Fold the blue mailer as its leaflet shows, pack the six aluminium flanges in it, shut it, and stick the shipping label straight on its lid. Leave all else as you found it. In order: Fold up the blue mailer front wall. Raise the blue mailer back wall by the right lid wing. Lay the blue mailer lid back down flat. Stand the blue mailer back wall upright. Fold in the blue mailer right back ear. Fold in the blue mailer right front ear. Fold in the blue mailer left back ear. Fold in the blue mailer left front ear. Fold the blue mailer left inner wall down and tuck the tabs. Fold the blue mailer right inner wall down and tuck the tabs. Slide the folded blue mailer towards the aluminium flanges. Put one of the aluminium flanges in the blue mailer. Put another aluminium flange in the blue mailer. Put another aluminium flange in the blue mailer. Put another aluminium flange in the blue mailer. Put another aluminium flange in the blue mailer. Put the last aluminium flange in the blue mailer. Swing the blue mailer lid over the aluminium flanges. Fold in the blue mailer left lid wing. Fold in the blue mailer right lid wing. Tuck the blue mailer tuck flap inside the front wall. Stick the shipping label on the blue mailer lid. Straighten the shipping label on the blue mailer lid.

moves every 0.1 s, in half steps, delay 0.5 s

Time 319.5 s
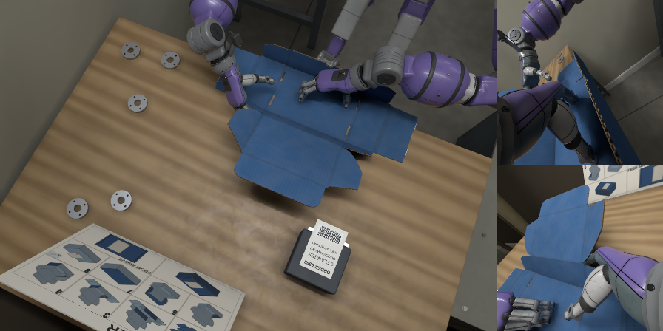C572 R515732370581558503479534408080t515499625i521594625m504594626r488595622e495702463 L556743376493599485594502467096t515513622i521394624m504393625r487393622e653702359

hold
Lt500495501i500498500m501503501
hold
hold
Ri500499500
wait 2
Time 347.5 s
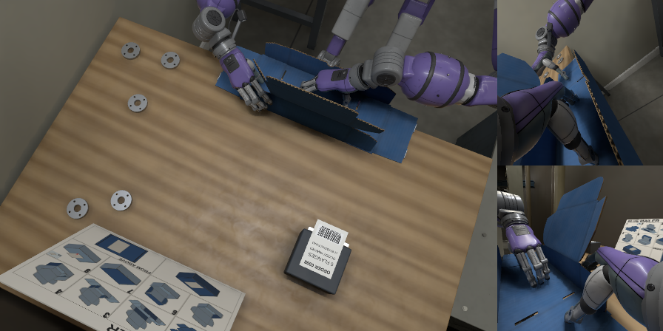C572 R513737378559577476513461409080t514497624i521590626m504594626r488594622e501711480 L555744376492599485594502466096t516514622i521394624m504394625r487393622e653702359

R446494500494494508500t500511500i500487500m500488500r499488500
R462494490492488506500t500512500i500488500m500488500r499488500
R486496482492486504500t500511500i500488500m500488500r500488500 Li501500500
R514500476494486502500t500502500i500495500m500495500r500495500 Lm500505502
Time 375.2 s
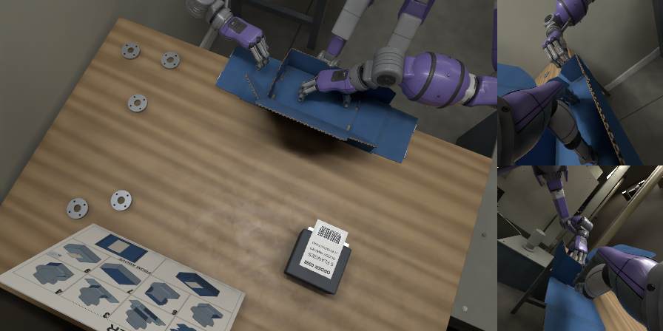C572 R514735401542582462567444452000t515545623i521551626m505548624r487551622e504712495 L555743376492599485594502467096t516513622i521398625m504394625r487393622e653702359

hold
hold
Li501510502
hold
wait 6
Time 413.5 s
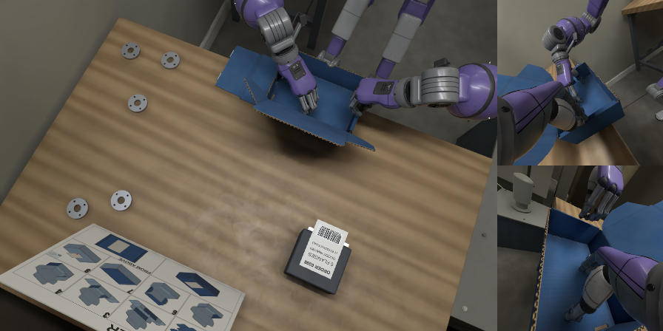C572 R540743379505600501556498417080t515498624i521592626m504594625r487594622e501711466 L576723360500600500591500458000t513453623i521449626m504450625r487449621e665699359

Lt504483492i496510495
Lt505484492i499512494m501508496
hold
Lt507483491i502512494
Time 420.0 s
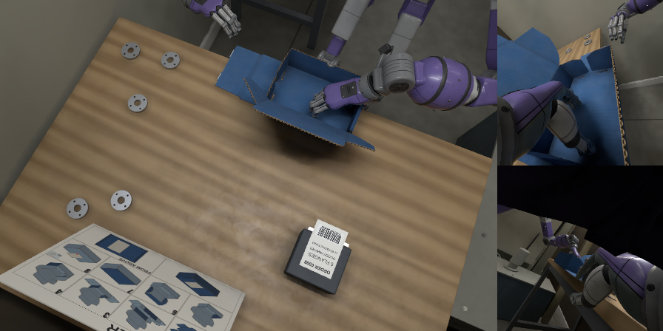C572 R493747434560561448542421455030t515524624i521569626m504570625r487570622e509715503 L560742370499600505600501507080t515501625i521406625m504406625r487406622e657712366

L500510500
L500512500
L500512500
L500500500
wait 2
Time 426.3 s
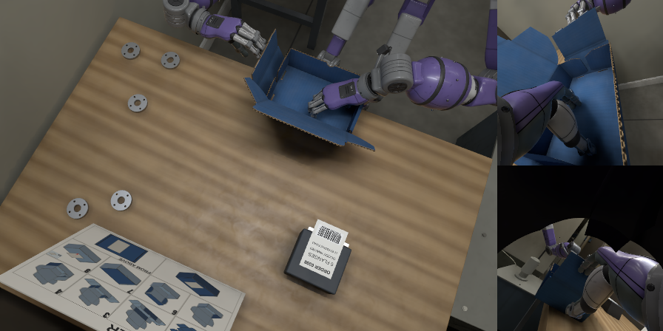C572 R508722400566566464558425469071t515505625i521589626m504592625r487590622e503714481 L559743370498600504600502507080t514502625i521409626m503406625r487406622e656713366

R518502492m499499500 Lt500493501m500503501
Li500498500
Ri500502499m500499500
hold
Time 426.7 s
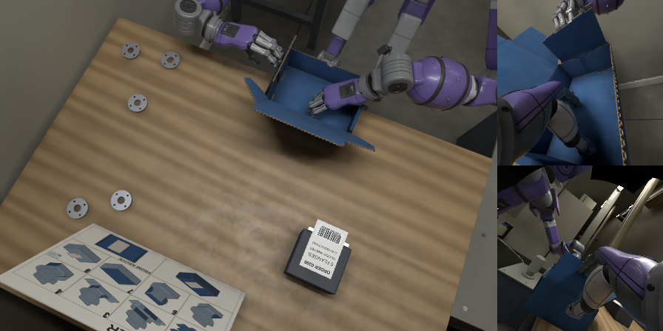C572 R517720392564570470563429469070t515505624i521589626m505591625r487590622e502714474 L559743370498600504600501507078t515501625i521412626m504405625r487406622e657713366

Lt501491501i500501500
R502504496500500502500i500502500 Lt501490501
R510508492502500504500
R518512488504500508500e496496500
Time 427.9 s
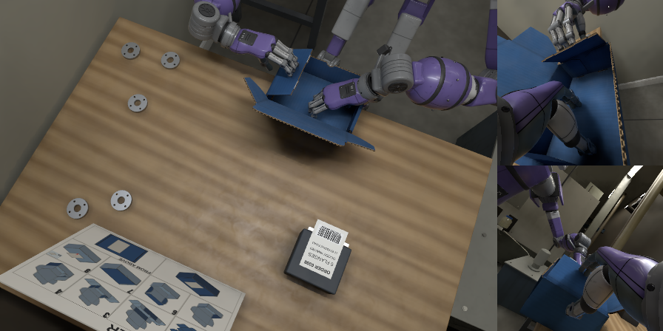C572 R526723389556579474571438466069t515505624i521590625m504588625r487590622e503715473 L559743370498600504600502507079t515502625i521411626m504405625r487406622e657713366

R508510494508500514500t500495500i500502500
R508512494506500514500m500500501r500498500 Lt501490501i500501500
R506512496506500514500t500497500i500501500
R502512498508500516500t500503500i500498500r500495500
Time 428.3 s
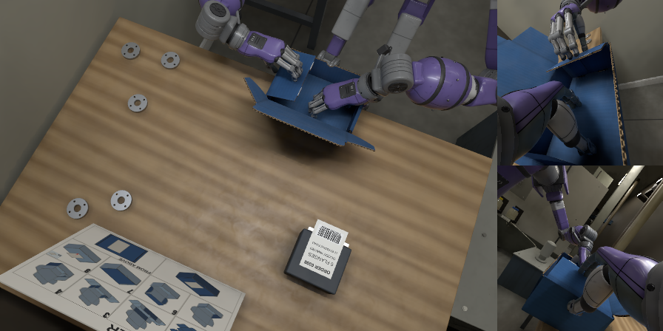C572 R528725388548585477577447463057t515513625i521584626m504585625r487587622e502714473 L559743370498600504600502507079t515502625i521410626m504405625r487406622e657713366

R502514498508500516500t500509500i500495500m500498500r500499500
R502514498508500514500t500511500i500494500r500499500 Lt501491501
R502514498508500514500t500510499i500495499m500496499r500495500
R502514496508500514500t501510499i500495499r500494500 Lt501492501
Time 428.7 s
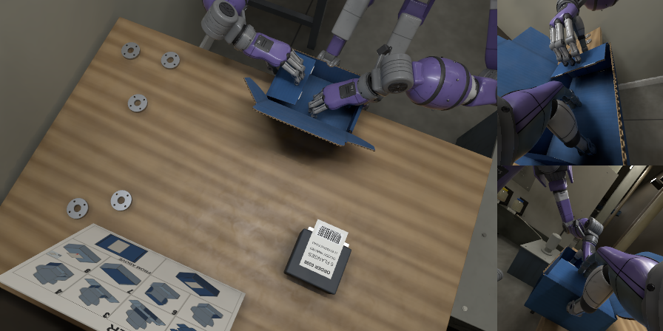C572 R529727387538590481582457461061t515508625i521585626m504584625r487585622e501712472 L559743370498600504600502507079t515502625i521410626m504405625r487406622e657713366

R502516496506500514500t501505500i500498500 Li500499500
R504516496506500514500m500498500
R502516496508500514500
R502516496508498514500t500507499i500497500m500497500r500497500
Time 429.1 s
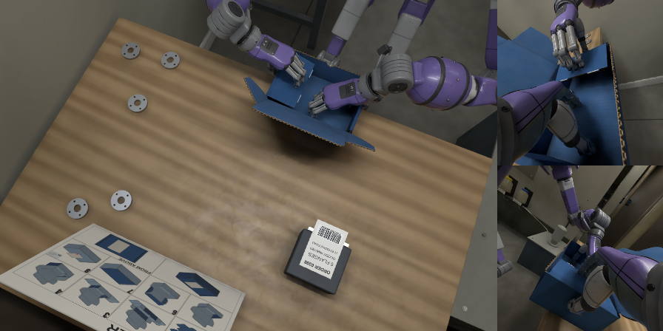C572 R529730387528595487586469459055t515513625i521581626m504584625r487583622e500711470 L559743370498600504600502507079t515501625i521411626m504405625r487406622e657713366

R500516498508498514500i500496500r500496500
R500518498508500514500t500507499m500497500
R498520498506500514500i500497500m500497500r500497500
R496522500506500512500t500506500i500497500m500497500
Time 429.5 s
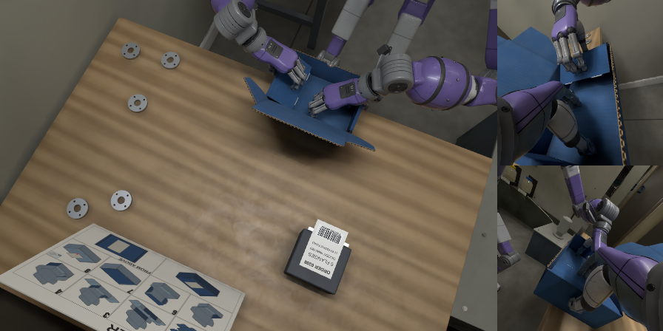C572 R529732387517598491588481457049t515515624i521578625m504580625r487577622e499709469 L559743370498600504600502507079t515502625i521410626m504405625r487406622e657713366

R494522502506500510500t500507499i500496499m500497500r500498500
R494522502504500506500m500497500 Lt501491501i500501500
R492520502t500507499i500495500m500497500r500498499
R492518502t500506499i500496500m500497500
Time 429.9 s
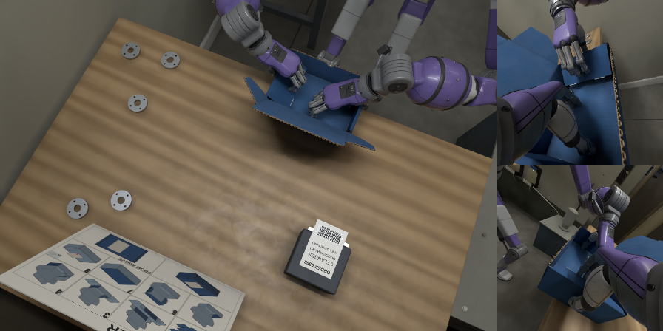C572 R528735387507600497590493457043t515518624i521575625m504577625r487574622e499708466 L559743370498600504600502507079t515501625i521410626m504405625r487406622e657713366

Rt500507499i500495500m500497500
Rt501507499i500494499m500496500
Rt501508499i500493499
Rt501509499i500493499m500496500 Lt500492501
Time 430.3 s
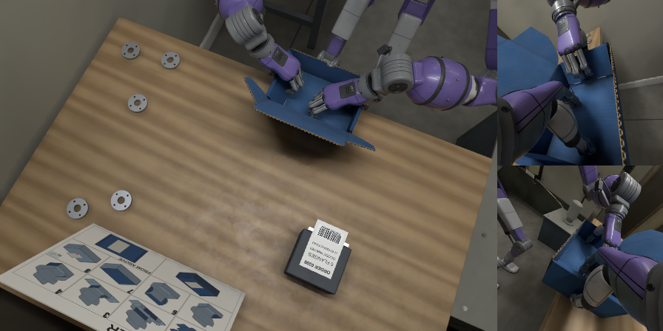C572 R527739388500600500590500457035t515523623i521572624m504574625r487572622e499708466 L559743370498600504600502507079t515501625i521410626m504405625r487406622e657713366

Rt501511498i500493499m500496499r500499500 Li500499500
Rt501513497i500492498m500496499
Rt501515496i500491498m500495499
R498504500t501516496i499490498r500499500
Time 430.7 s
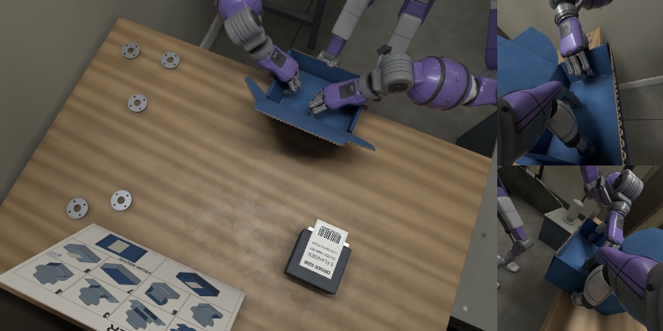C572 R526740388500600500590500457026t515528623i521568624m504569625r487570621e499708466 L559743370498600504600502507079t515501625i521411626m504405625r487406622e657713366

R496506502t501517495i499489497m501495498
R494506502t501518495i499488497m501494498r500499500 Lt501491501i500501500
R492506502t502518494i500487496m501493498r500499500
R492508502t502519494i500486496m500492498r500499500
R492508502
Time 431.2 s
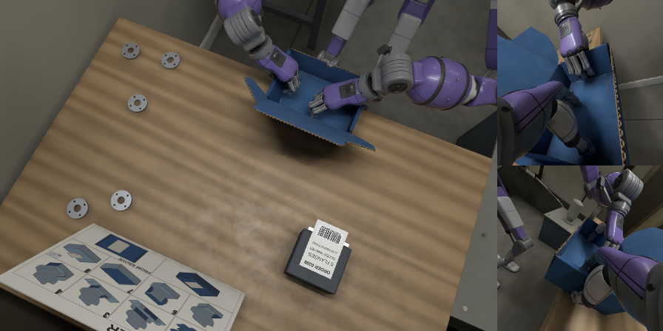C572 R526740388500600500590500457023t515529623i521566625m504567625r487569621e499708466 L559743370498600504600502507079t515502625i521410626m504405625r487406622e657713366

Rt502519493i499484495m500491497r500498500
hold
Rt502521492i499482494m500490496r500498500
Lt500492501
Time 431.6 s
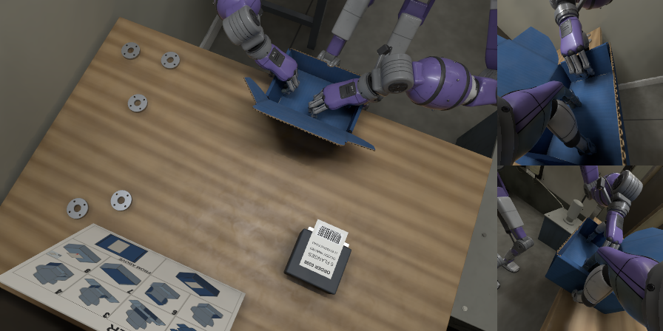C572 R526740389501600500590499457021t515532623i521567625m504568625r487568621e499708467 L559743370498600504600502507078t515501625i521411626m504405625r487406622e657713366

Rt502522492i500482494m500490497r500497500 Li500499500
hold
Rr501497499
hold
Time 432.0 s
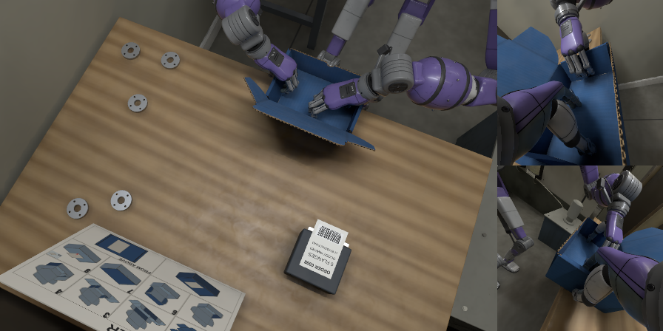C572 R525740389501600500590499457019t515533623i521567625m504567625r487567621e499708467 L559743370498600504600502507078t515501625i521411626m504405625r487406622e657713366

Rt502522492i499484495m501491497r500497499 Lt501491501i500501500
hold
hold
Rt502522491i498485495m500492497r500499500
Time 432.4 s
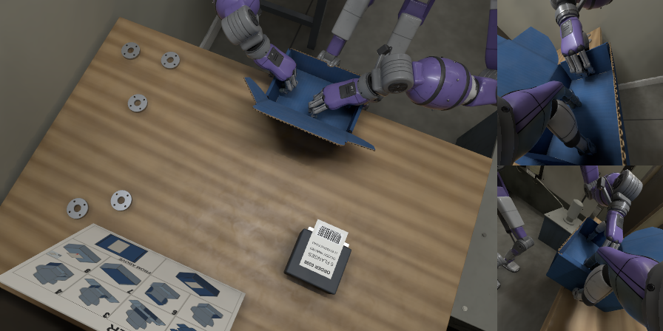C572 R525741389501600500590499457014t515535622i522563624m504564624r487565621e498708467 L559743370498600504600502507079t515501625i521410626m504405625r487406622e657713366

hold
hold
Lt501492501
Li500499500
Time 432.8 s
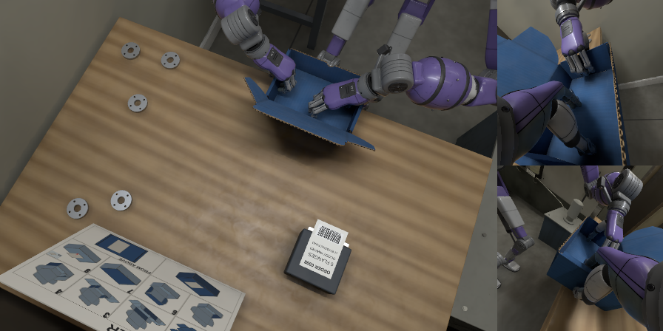C572 R524741389500600500590500457008t515537622i522560624m504561623r488562620e498708467 L559743370498600504600502507079t515501625i521411626m504405625r487406622e657713366

hold
Rt503521491i500487495m500494498
hold
hold
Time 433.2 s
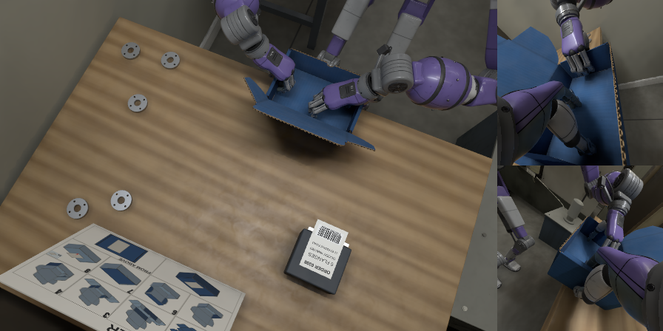C572 R524741389500600500590500457004t515539622i520557624m504558623r488561620e498708468 L559743370498600504600502507079t515502625i521411626m504405625r487406622e657713366

hold
R502504496t502518493i501490496m501495498 Lt501491501i500501500
R502502496t501511496i501494498m501497499
Rt500504499i500498500m500499500
R502502496t500499500i499500500m499500500
R502500496i499501500m499501500r500502500
Rt500499500i499502500m500502500r500503500
R500500496t500499500i500503500m500503500r500504500 Lt501492501i500499500
Rt500494500i500506500m500506500r500506501
Rt500487501i501511501m500510501r500510501
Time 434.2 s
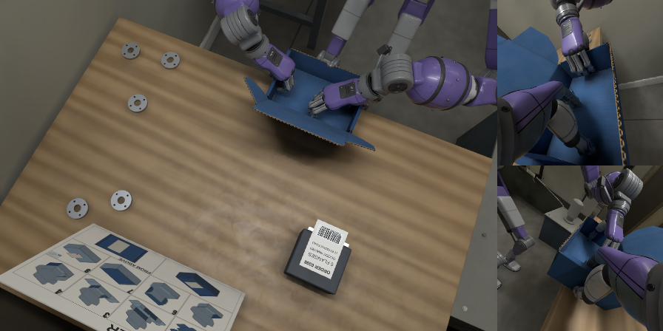C572 R524741389500600500590500457006t515537623i520558624m504558624r488561620e498708467 L559743370498600504600502507079t515501625i521411626m504405625r487406622e657713366

Rt500486501m500510501r500508501
Rt500491501i501507501r500503501
Rr500500501 Lt500491501i500501500
R500500498
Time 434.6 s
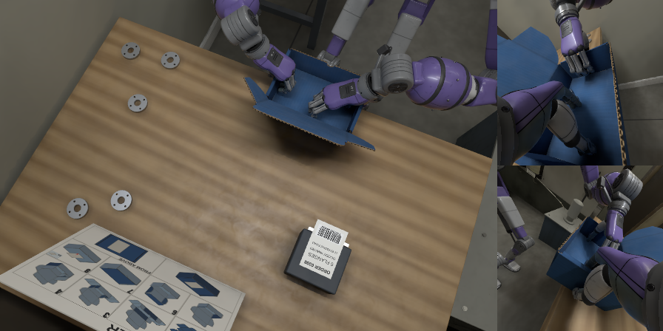C572 R525741389500600500590500457013t515534623i520561624m503562624r488566620e498708467 L559743370498600504600502507079t515501625i521410626m504405625r487406622e657713366

R500490498m501501501
R498476498
R496462496
R498452494t500503500i500498500m500497500r500498500
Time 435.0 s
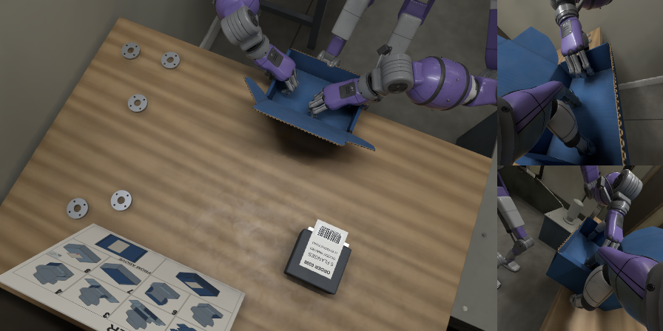C572 R525741389500600500590500457035t515521624i521571625m503571625r488573621e498708467 L559743370498600504600502507079t515501625i521410626m504405625r487406622e657713366

R498444492t500504500i500497500m500498500
R496442490t501510499i500494499m500497499r500494500 Lt501492501i500499500
R494452490t500503500i500496500m500495500
R492464490t500503500i500495500m500495500r500494500
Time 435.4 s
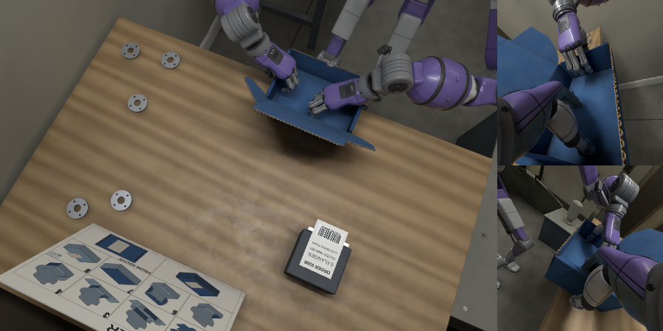C572 R524737389500600500590500457037t515521624i521572626m504573626r488573622e498707467 L559743370498600504600502507078t515501625i521411626m504405625r487406622e657713366

R490482492t500502500i500496500m500495500r500494500
R490498492t500503501i500495500m500495500r500494500
Ri500495500m500495500r500494500 Lt501491501i500501500
Rt500503500i500495500m500495500r500495500
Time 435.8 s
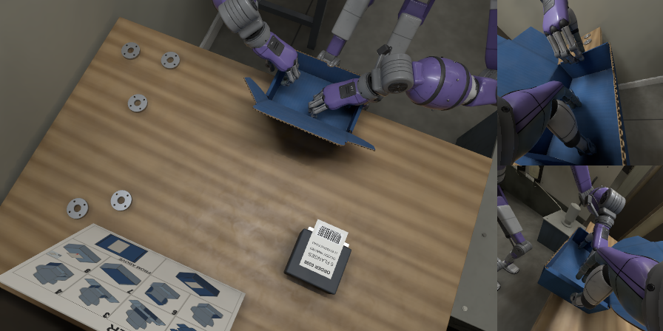C572 R524725387500600500590500457027t515527624i521567625m504570625r488569622e496703463 L559743370498600504600502507079t515501625i521411626m504405625r487406622e657713366

Rt500505500i500495500m500495500
Rt500506500m500496500
hold
Rt500504499i500497499
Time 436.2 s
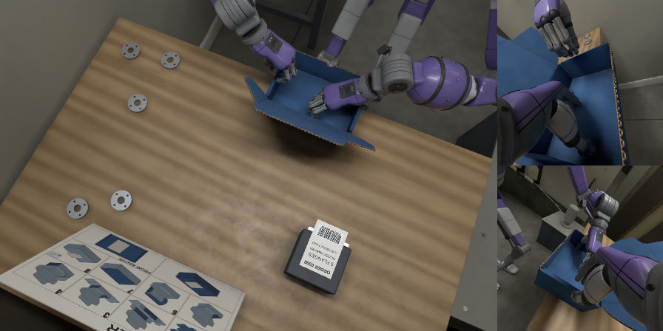C572 R522722386500600500590500457018t515529624i521562625m504563625r488561622e496701460 L559743370498600504600502507079t515501625i521410626m504405625r487406622e657713366

R498502500t499502500i500499500 Lt500492501i500499500
R494506504
R492508506500500502500
R494506504i500501500
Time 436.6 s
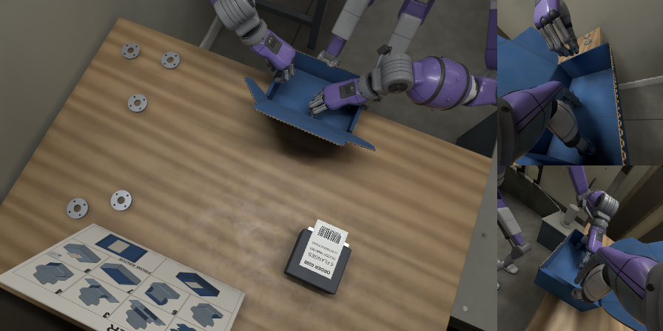C572 R522722386500600500590500457008t516535625i521557625m504558625r488557622e496701460 L559743370498600504600502507078t515501625i521411626m504405625r487406622e657713366

hold
Lt501491501i500501500
hold
R500502498
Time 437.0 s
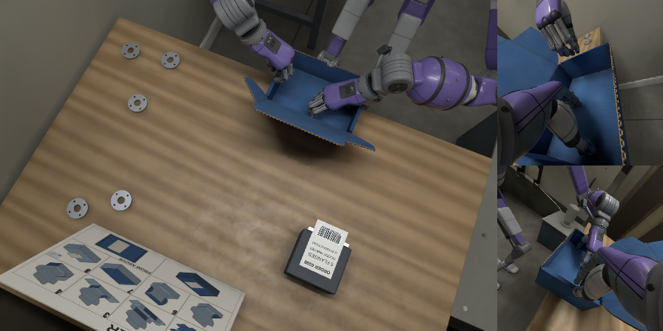C572 R522723387500600500590500457004t515537625i521556625m504557625r488557622e496701461 L559743370498600504600502507079t515501625i521410626m504405625r487406622e657713366

R500506498
R500508500
R498508500
R498508498
R498510498 Lt501492501i500499500
R498500498
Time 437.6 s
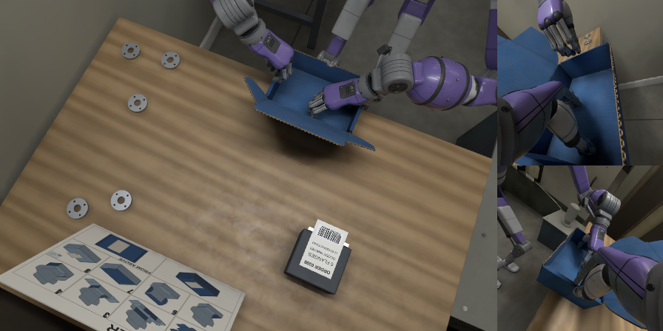C572 R521723387499600500590501457005t515537625i521557625m504557625r488557622e495702462 L559743370498600504600502507078t515501625i521411626m504405625r487406622e657713366

hold
R498502498
Ri500499500
hold
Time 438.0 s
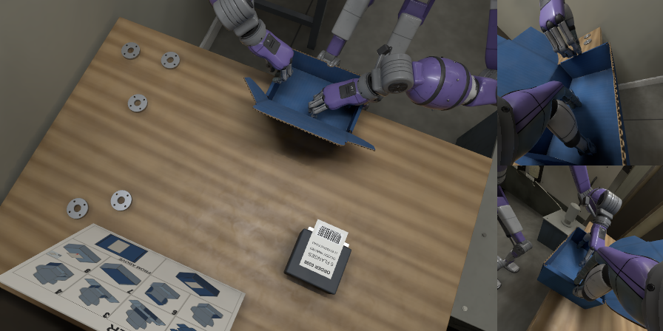C572 R521724387500600500590500457004t515537625i521556625m504556625r488557622e496702462 L559743370498600504600502507078t515501625i521411626m504405625r487406622e657713366

hold
Rm499500500
R498506500 Lt500491501i500501500
R498512500
R498516500
R498518500
Ri501500500m500501501
R496518500
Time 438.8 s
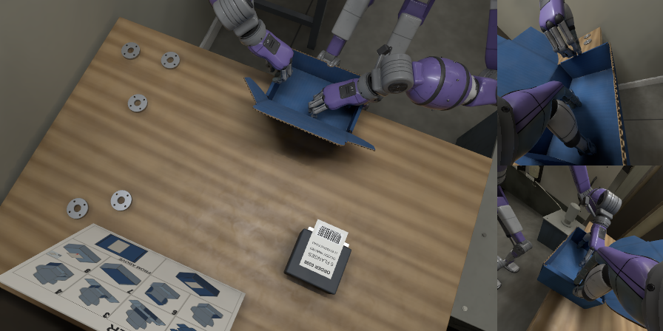C572 R521724387499600500590500457004t515537625i521557626m504556625r488557622e495702462 L559743370498600504600502507079t515501625i521410626m504405625r487406622e657713366

R496520500m501502502
Rm500503502
hold
Ri500502501m500504503
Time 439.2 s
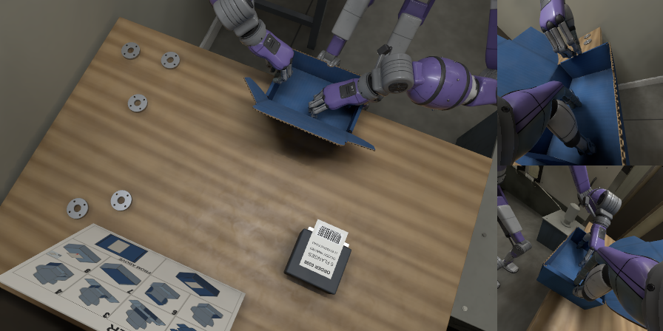C572 R522724387500600499590500457003t515537625i521555625m504555624r488557622e496702462 L560743370498600504600502507078t515501625i521411626m504405625r487406622e657713366

hold
Rm500505503
Rt500499500i500504501m500507503r500501500 L502520500t501492501
R496514502t500498500i500505501m500508503r500502500 L502506500t501494500i500498499m500502500r500499500
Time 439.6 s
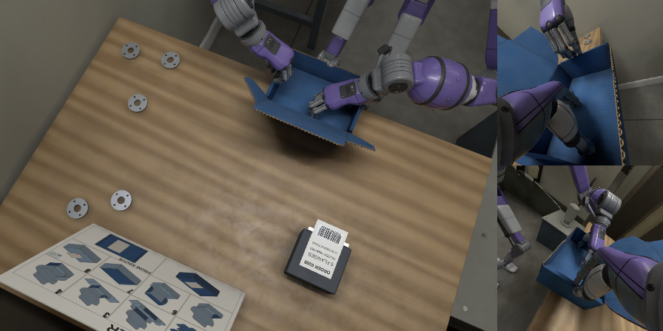C572 R522724387500600499590499457003t515537625i521555625m504554624r488557622e496702462 L560743370498600504600502507078t514501625i521411626m504405625r487406622e657713366

R498506500i500505501m500508503r500501500 L502486500t501499500i500495499m500500501r500498500
R500498500504498500500t500495500i500509501m500513503r500505500 L500456500t500507499i500491499m500497500r500495500
R502492500t500499500i500506501m500509503r500501500 L500428500500500502500i500492500m500495500
R504490500502500500500t500494500i500507500m500514502r500506500 L512420498500498504500
R504494500502500500500t501499499i500499499m500500499r500501500 L526426496502496508500
R504500502t501493499i500503499m500501498r500507500 L538436492502496508500
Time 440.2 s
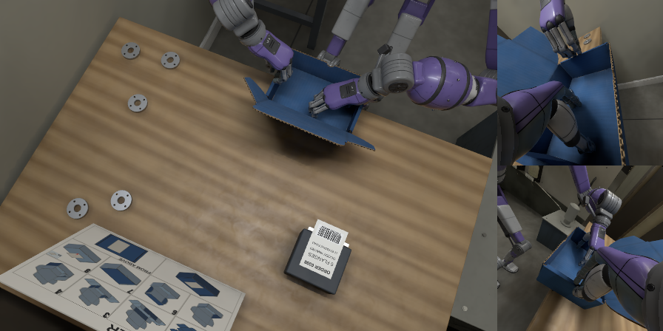C572 R521724387500600499590500457006t515536625i521557625m504556625r488558622e496702462 L560743370499600505600501507074t515497625i521410626m504405625r487405622e657713366

R506506504t500498500i500499500m500495498r500502500 L542450490500496506500
R504510504t500493500i500506500m500503499r500507500 L536464492500498504500
R504510504t500491500i500509500m500507499r500509500 L530474494
Rm500508500 L516486496500500502500
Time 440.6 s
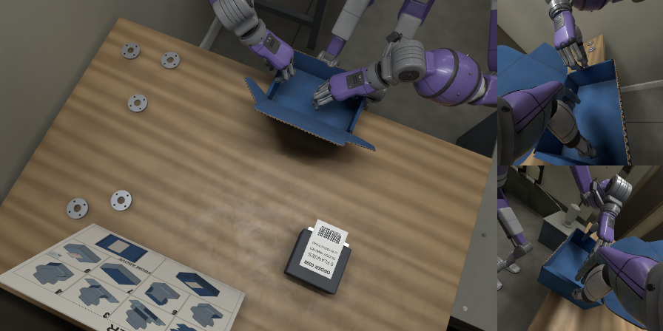C572 R522723387500600501590501457020t514532625i521565626m504569627r488562622e495702461 L561728370496600505600503508089t515505624i521401625m504401625r487401622e656708363

hold
L500502500
hold
hold
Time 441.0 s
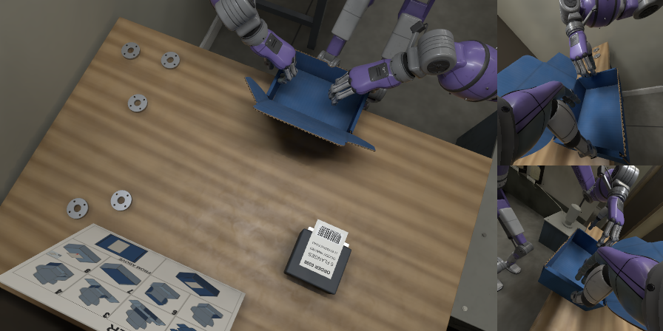C572 R523724388500600502591501457026t515527624i521567625m504568625r488568622e496702462 L569718368492600505599508511089t515505624i521401625m504401625r487401622e664704361

hold
R502500500
hold
hold
hold
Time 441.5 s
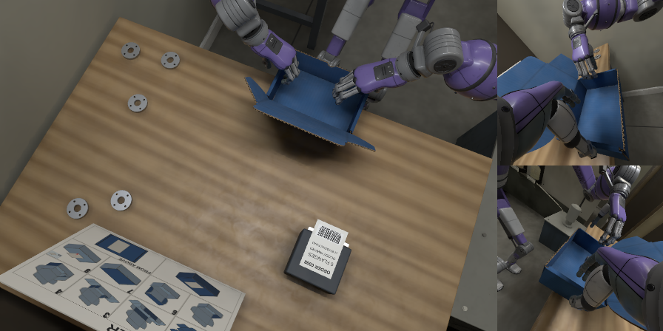C572 R523724388500600502591501457040t515520624i521575625m504574625r488575622e496702462 L571717368491599505599508511089t515505624i521401625m504401625r487401622e666703362

R500506502 L518496494502494502500
R500512502 L538490488502490504500
R500516502 L558484484502484508500
R502520500 L570478481504480512500
R502524502 L574478479504478512500
R502526502 L578478475504476512500
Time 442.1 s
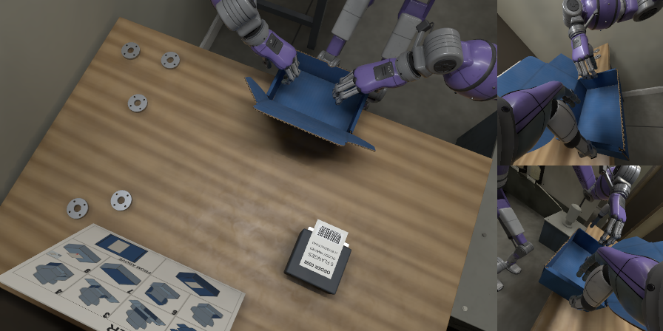C572 R523724388500600502591501458040t515520624i521575625m504574625r488575622e496702462 L571717368491599505599509511089t515505624i521401625m504401625r487401622e666703362

R500524504 L578480475504478512500
R500524502 L578480477504478510500e608372561
R500522502 L570482483504480508500
R500518502 L558484486504484508500
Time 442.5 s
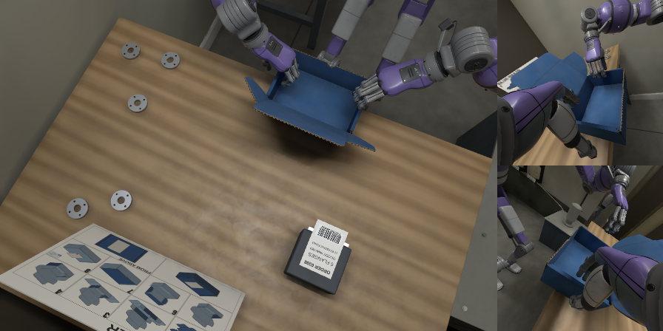C572 R523728388500600502591501458040t515520624i521575625m504574625r488575622e496703463 L584713364483598505596515524089t515505624i521401625m504401625r487401622e681699366

R500514502 L542488490502490506500
R500510500 L532490490502492504500
L518494492502494504500
hold
